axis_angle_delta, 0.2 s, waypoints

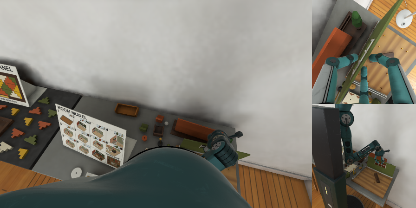R 350 -226 168, 9 -22 -97, -100 -2 -9, 33, tips 0 -26 152, 21 12 152, -21 12 152. Base. Camera 98 17 848, 54 13 -83, 24 -97 0

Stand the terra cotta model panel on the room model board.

position: 0.1 0.0 0.7; gripper: 4.7; thumb: 0.0 -0.6 0.0; index: 0.7 0.4 0.0; middle: -0.7 0.4 0.0
base: 0.0 0.0 0.0
